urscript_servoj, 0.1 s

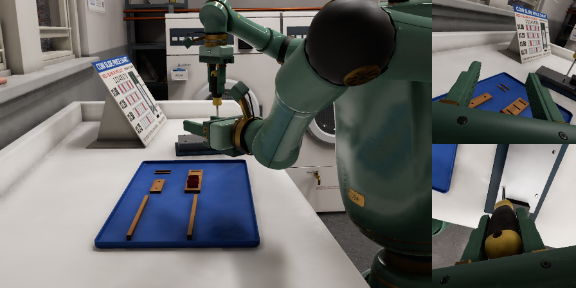R joints 136 98 -103 120 -142 147 -56, 330 -474 190, -1 0 -100, 34 -94 0, 33. L joints 112 20 -129 121 -33 -56 -25, 456 -98 170, 42 -91 0, -91 -42 0, 58. Torso joints 271. Base. Camera 646 770 355, -23 -94 -25, -97 25 -2
servoj([2.3806, 1.7074, -1.7949, 2.0862, -2.4782, 2.5742, -0.9735]) # right
rq_move(179) # right
servoj([1.9466, 0.3414, -2.2463, 2.1114, -0.5779, -0.9856, -0.4291]) # left
rq_move(120) # left
set_torso([0.271])
set_base([0.000, 0.000, 0.0000])

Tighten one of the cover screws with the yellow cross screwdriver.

servoj([2.3892, 1.7155, -1.8067, 2.0900, -2.4678, 2.5536, -0.9179]) # right
rq_move(255) # right
servoj([1.9469, 0.3406, -2.2460, 2.1099, -0.5778, -0.9845, -0.4286]) # left
set_base([0.000, 0.000, -0.0001])
